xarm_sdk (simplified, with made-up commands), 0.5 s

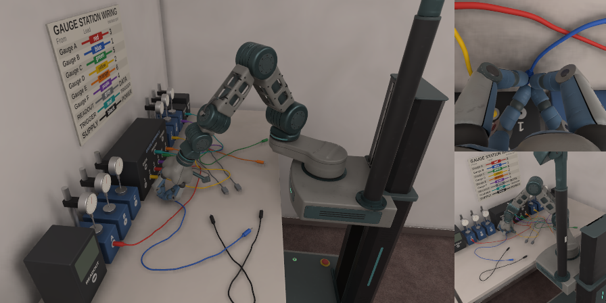R 609 150 885, 50 5 -86, 58 72 38, 9, tips 0 -17 155, 12 0 153, 0 11 152, -10 0 152. Base. Camera 287 956 1566, 11 -85 -52, -99 -13 0
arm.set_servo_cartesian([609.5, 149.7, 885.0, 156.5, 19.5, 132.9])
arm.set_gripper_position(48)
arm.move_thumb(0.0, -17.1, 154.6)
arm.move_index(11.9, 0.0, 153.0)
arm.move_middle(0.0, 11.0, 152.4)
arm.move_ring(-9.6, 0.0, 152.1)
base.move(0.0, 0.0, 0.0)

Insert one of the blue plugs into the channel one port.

arm.set_servo_cartesian([609.5, 149.2, 884.1, 156.6, 19.5, 132.9])
arm.set_gripper_position(186)
arm.move_thumb(0.0, -28.2, 158.4)
arm.move_index(30.0, 0.0, 158.1)
arm.move_middle(0.0, 26.3, 156.9)
arm.move_ring(-25.7, 0.0, 157.0)
